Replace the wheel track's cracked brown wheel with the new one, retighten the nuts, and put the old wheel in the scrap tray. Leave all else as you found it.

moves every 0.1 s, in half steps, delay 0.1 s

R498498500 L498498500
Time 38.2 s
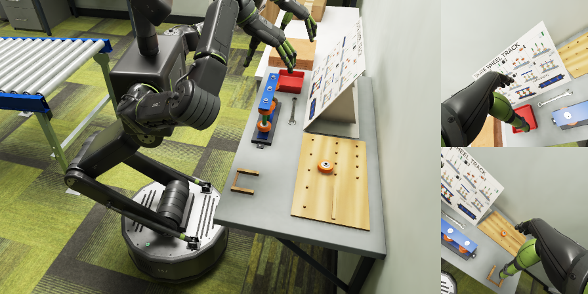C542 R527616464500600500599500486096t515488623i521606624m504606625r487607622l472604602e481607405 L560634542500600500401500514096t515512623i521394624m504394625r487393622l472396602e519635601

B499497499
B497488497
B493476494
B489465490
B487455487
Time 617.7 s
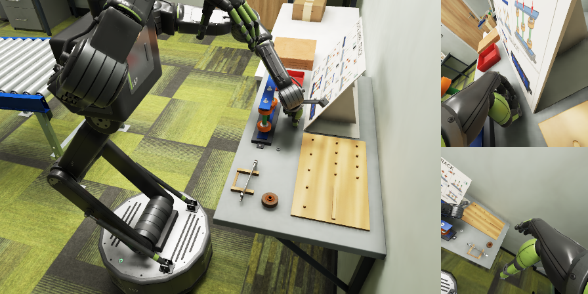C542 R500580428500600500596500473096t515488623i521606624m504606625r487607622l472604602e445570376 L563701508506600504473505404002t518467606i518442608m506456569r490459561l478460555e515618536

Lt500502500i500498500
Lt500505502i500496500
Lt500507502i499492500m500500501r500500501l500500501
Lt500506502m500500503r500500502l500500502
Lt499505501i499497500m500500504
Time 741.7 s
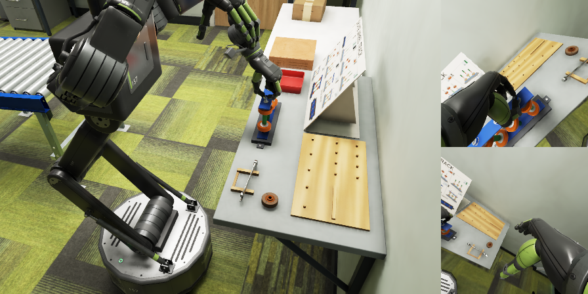C542 R500580428500600500596500473096t515488623i521606624m504606625r487607622l472604602e445570376 L531661489500600492414504550002t518466606i519442608m507455563r490457556l478458550e501587577

hold
hold
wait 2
L500498502
L502500502
hold
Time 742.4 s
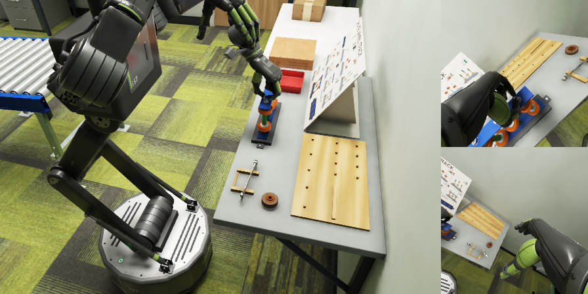C542 R500580428500600500596500473096t515488623i521606624m504606625r487607622l472604602e445570376 L532661489500600492414504551002t517466606i519442608m507455563r490457556l478458550e501588578

hold
L498500500
L498502500
hold
L496502499
hold
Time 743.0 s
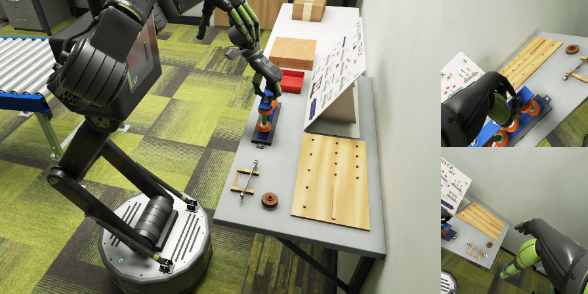C542 R500580428500600500596500473096t515488623i521606624m504606625r487607622l472604602e445570376 L532662489500600492414504551002t517466606i519442608m507455563r490457556l478458550e501588578

L498504502
hold
hold
hold
hold
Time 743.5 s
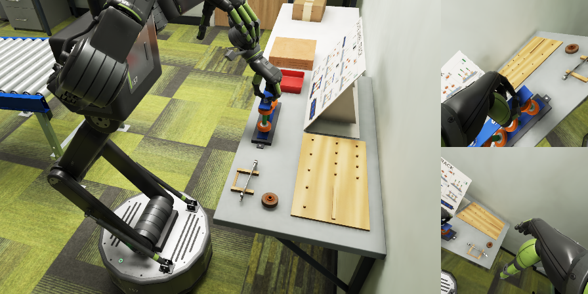C542 R500580428500600500596500473096t515488623i521606624m504606625r487607622l472604602e445570376 L532663489500600492414504551002t518466606i519442609m507455563r490457556l478458550e501589577

hold
Lt501497498i501504498
Lt499500500i500501500
Lt500502500i500498500
Lt499505500i499495500
Lt500507500i499491499m500501503r500501502l500501501
Lt500503500i499494499m500501507r500504504l501502505
Lm500502507r500501505l500501504
Lm500500506r500501503l501502504
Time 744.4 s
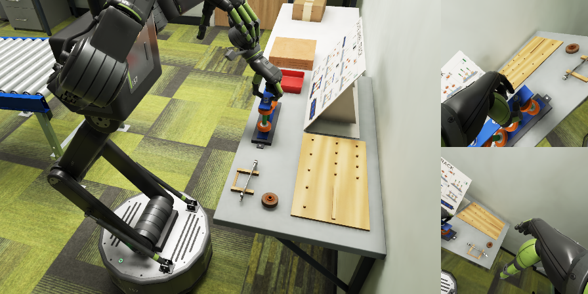C542 R500580428500600500596500473096t515488623i521606624m504606625r487607622l472604602e445570376 L532663489500600492414504551011t517472606i518435608m507456568r490459559l478460553e501589578

Lm500500505r500499504l500501504
Ll501501504
L498500498504502499500r500499503
L499504496514506498500r500500502
L497504495516506501500l500500501
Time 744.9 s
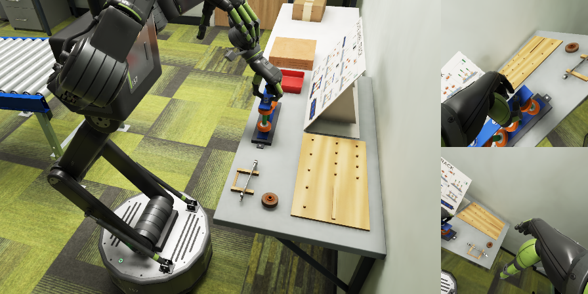C542 R500580428500600500596500473096t515488623i521606624m504606625r487607622l472604602e445570376 L532663489500600494414503552011t517471606i517434608m507457574r490458564l479461559e502588577

L496504497r500501501
Lr500501501
hold
hold
hold
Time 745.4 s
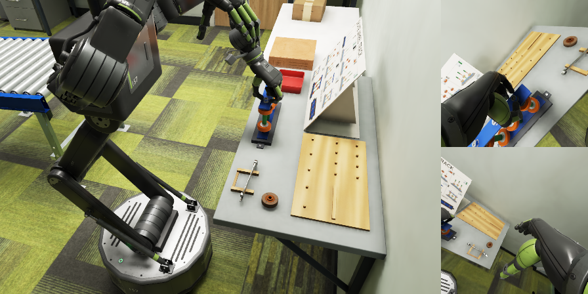C542 R500580428500600500596500473096t515488623i521606624m504606625r487607622l472604602e445570376 L532664489500600500416499553011t517471606i517434608m507457574r490460566l479461559e503587573

hold
Lt500495500i500505500
L500496498500504498500
L498496498500528498500i501505500e493492507
L498498500500554500500t500503500i501505500e486480512
L500498500500566502500t500501499i500501499
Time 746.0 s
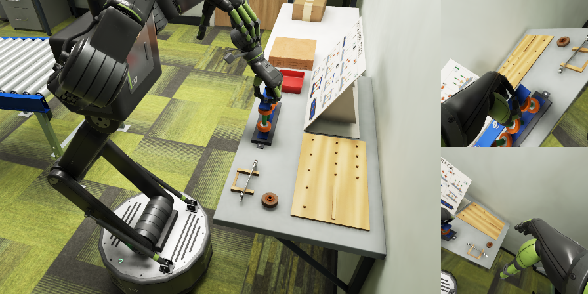C542 R500580428500600500596500473096t515488623i521606624m504606625r487607622l472604602e445570376 L531664489500600501424500565005t517468607i518439608m507457574r490460566l479461559e502586574

L500498498500562500500t500498498i500503498m500500498r500500498l500499498
L500498498498558498500t501493497i501505496m500500497r500500497l501500497e500520512
L498496498498556498500m500500497l501499497e507554519
L498496498500554500500t500492497i501506498m500500497r500500497l501499498e511572518
L498496498500562500500m500500497r500500497l501500498e515582509
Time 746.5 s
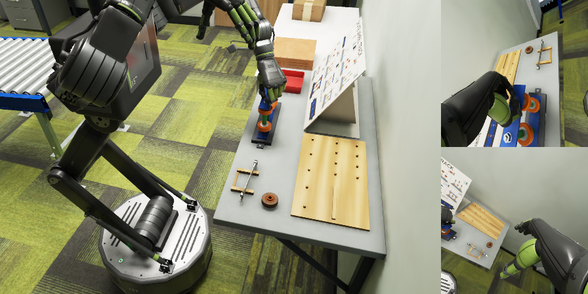C542 R500580428500600500596500473096t515488623i521606624m504606625r487607622l472604602e445570376 L532664488500600500470500595003t518467606i519442606m507456571r490460563l479460556e501588578

L499496496500572500500m500500497l500500498e519588495
L496496497500580500500t500492497i501506498m500500497r500500497l500500498e524580476
L494498497500592502500m500500497l500500498
L494498497500604502500m500500497r500499497l500499498
L494498497500608500500t500492496i501507496m500500497l500499498
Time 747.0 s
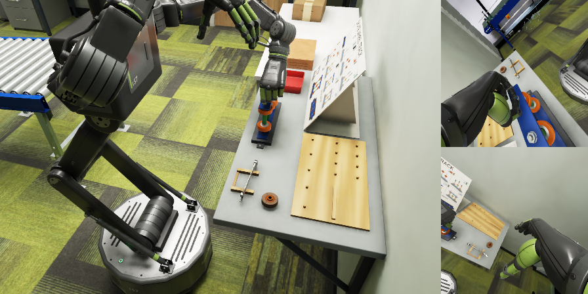C542 R500580428500600500596500473096t515488623i521606624m504606625r487607622l472604602e445570376 L532664488500600500542500591001t518466606i519443607m507456566r490460559l479460553e506608575

L492498499502610500500e534512404
L492498499502610500500m500499498r499499499l500499499e531496396
L492498499502610500500e521486398
L492498501502610498500e516490403
L492498501504610499500i501507497r500499499e506480412
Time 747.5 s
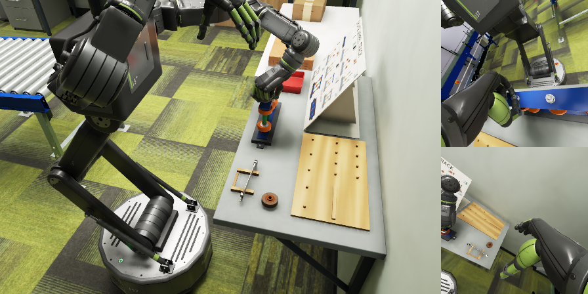C542 R500580428500600500596500473096t515488623i521606624m504606625r487607622l472604602e445570376 L531664488500600498599500513002t518466606i519443607m507455563r490458557l478458551e514609551

L493498503504610499500e501454417
L495496503504604499500t500494498i501505498
L495496503504566499500t500498499i500502499e498482461
L496498501502524500500t500501500i500499500r500501500
L498498502t500504501i500497500
